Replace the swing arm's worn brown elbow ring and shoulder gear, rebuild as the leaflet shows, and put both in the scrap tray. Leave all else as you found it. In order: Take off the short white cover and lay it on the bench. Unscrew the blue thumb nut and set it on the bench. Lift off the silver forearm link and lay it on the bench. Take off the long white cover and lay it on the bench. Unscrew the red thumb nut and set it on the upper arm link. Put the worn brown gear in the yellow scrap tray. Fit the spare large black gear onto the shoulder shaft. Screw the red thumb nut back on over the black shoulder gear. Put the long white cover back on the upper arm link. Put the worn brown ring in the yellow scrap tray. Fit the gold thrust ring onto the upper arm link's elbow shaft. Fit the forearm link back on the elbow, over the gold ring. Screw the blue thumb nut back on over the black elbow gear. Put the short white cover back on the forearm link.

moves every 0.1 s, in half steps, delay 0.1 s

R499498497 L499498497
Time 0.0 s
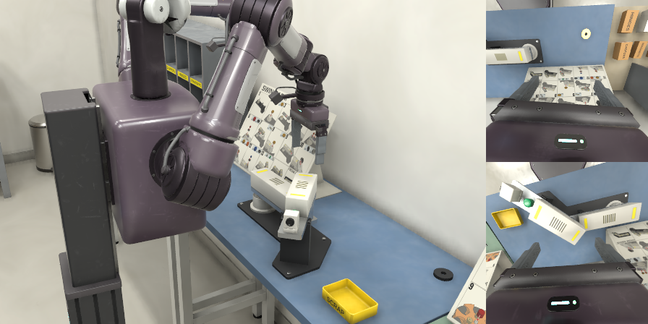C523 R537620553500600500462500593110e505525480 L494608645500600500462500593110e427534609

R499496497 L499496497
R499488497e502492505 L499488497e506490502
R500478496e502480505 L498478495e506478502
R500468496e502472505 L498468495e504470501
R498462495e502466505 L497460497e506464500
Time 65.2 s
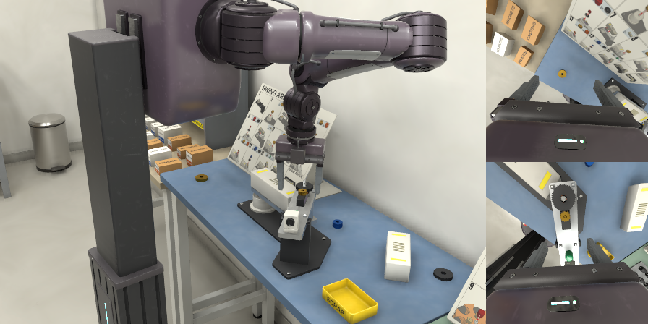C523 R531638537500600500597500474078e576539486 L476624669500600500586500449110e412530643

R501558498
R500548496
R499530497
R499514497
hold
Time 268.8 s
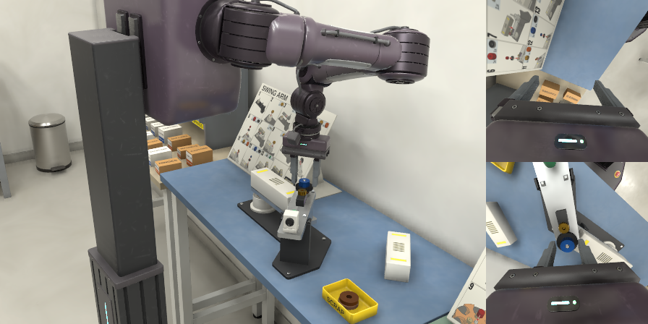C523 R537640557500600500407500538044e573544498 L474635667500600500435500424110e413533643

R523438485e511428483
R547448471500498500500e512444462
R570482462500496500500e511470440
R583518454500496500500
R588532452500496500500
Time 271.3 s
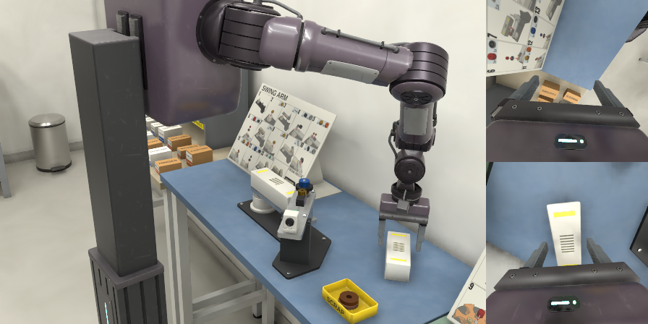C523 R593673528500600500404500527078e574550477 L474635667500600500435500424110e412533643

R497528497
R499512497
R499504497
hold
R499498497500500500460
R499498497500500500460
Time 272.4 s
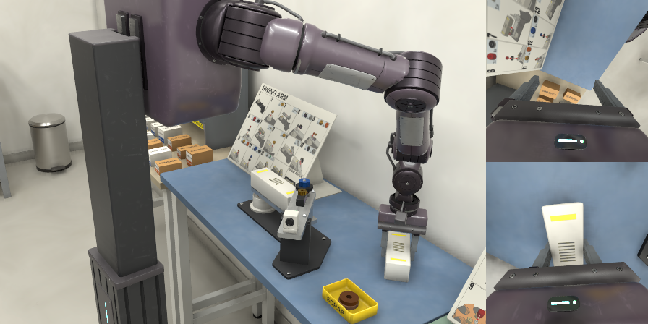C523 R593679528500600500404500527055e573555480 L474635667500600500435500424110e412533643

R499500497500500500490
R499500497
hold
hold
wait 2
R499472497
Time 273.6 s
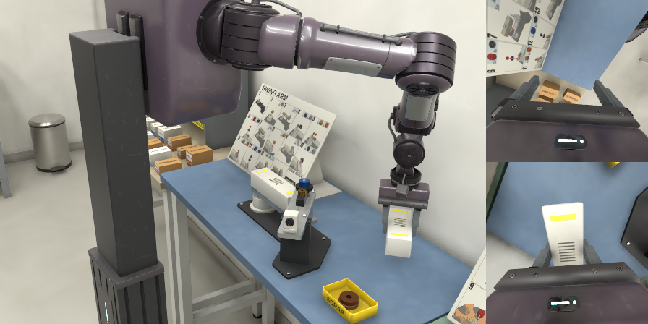C523 R591659529501600500404500527055e575545473 L474635667500600500435500424110e412533643

R439418516e501464485
R424432521
R414442524
R407450525
R406456525
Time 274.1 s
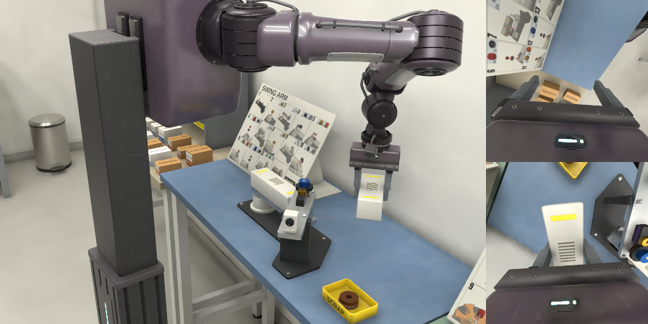C523 R569638535501600500404501527055e576535470 L474635667500600500435500424110e412533643

R406458525e506488541
R405458527e504484548 Le508494503
R405458527
R405462527e498480570
R413474523e494472574 Le507498505
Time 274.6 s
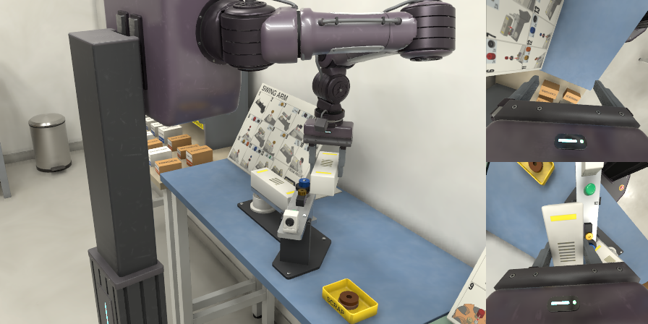C523 R545627543501600500404500527055e576532480 L474635667499600500435500424110e413533643

R438506513e493496559
R467534507e498518535
R490530498 Le508496503
hold
R500500496
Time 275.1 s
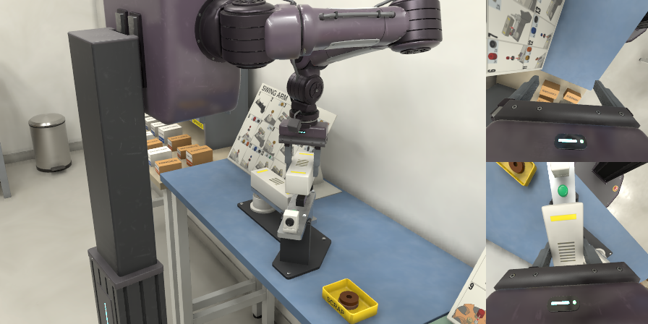C523 R534631546500600500404500527055e575533493 L474636667499600500435499424110e413533643

hold
hold
hold
R501518498
R501538496
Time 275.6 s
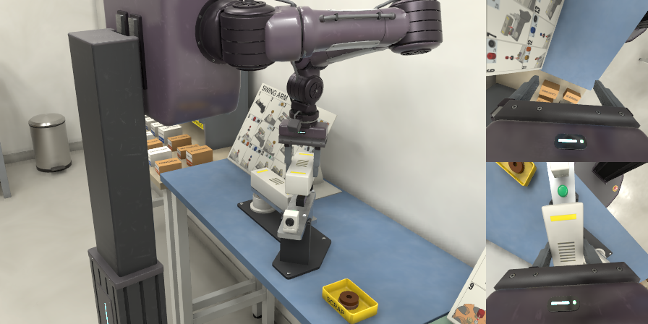C523 R534631546500600500404500527055e575532493 L474635668500600500435500424110e413533643

R500546496e498522510
R499546497e498522512
R499536497e497522508
R499522497e499514504
R499516497e498508506
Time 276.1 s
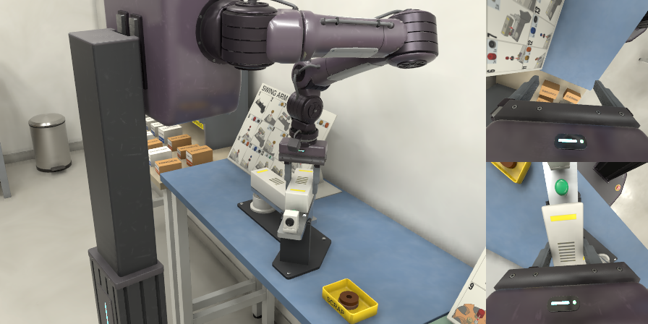C523 R534643546500600500404500527055e575539495 L474635668500600500435500424110e413532643

R499514497
hold
hold
R501502498
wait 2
R501510498
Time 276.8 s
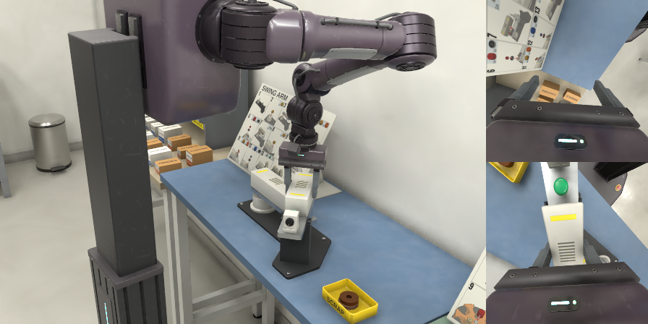C523 R534645546500600500404500527055e574540495 L474635667500600500435500424110e413532643

R501518498
R501522498
R501522498
R501514498
R501506498
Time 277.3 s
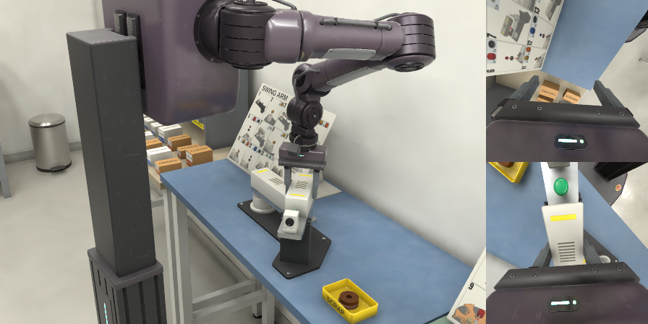C523 R534645546500600500404500527055e574540495 L474635667500600500435500424110e413532643

R501500498
R501496498
hold
hold
hold
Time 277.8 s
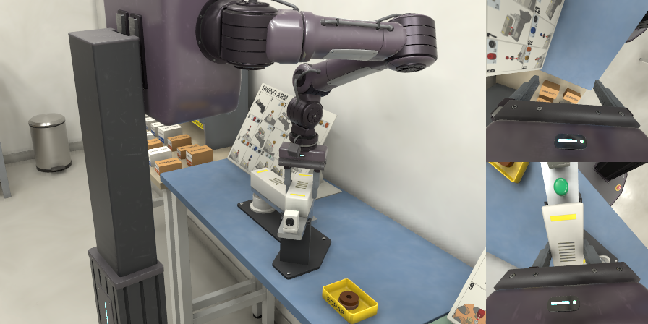C523 R534645546500600500404500527055e574540495 L474635668500600500435500424110e413532643

hold
R499496497502500501517
hold
hold
hold
hold
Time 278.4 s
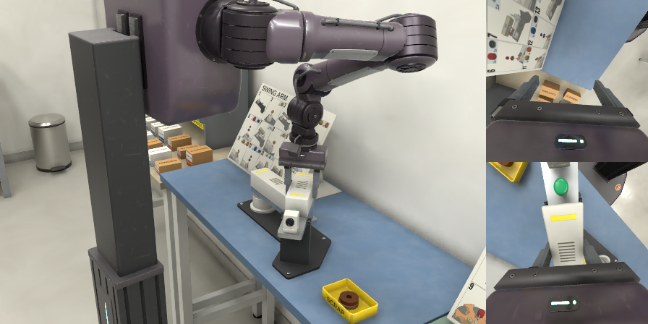C523 R534645546500600500404499527061e575540495 L474635667500600500435500424110e413532643

hold
hold
hold
hold
R499474497
R501446496501500498538
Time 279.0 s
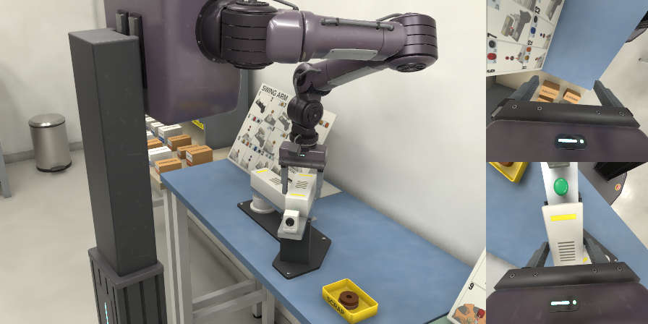C523 R534642546500600500404499527072e575539494 L474635667500600500435500424110e413532643

R511432483e506454477
R521432465
R541452441
R557476421
R565488411
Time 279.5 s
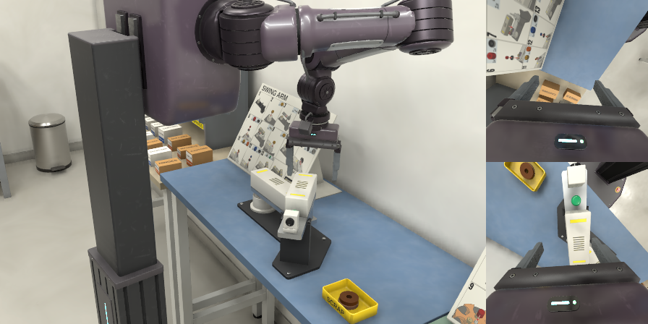C523 R543628535500600501404500527110e576530475 L474635668500600500435500424110e413532643

R562490412e480488388
R556490423
R548490433
R533494452
R517496472
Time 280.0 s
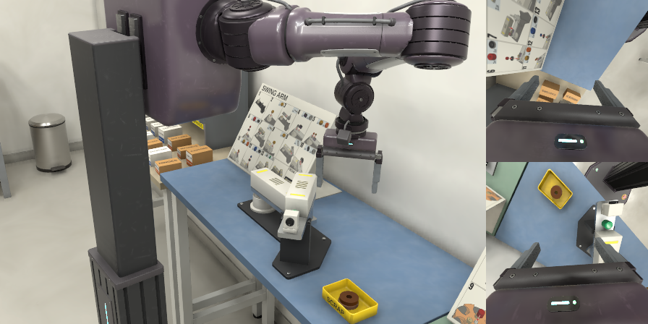C523 R557626515500600501404500527110e568529447 L474635667500600500435500424110e413532643

R509498488498500499500
hold
hold
hold
hold
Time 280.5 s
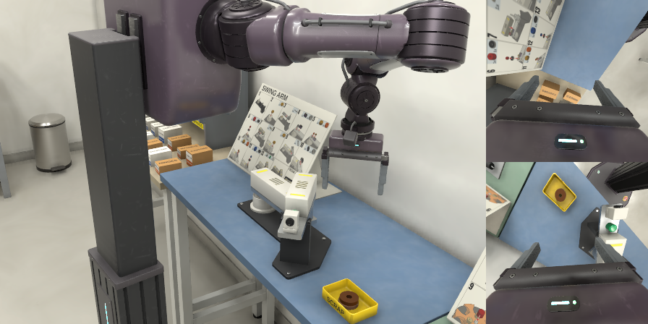C523 R558625514500600500404500527110e568529446 L474635667500600500435500424110e413532643

hold
hold
hold
R499500497
hold
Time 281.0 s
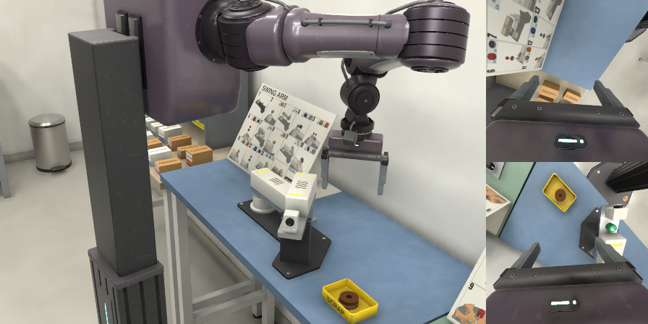C523 R558625514500600500404500527110e568529446 L474635667500600500435500424110e413532643

hold
hold
hold
hold
hold
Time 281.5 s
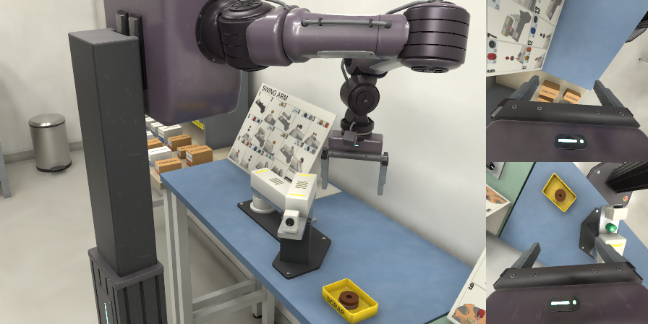C523 R558626514500600500404500527110e568529446 L474635667500600500435500424110e413532643

done
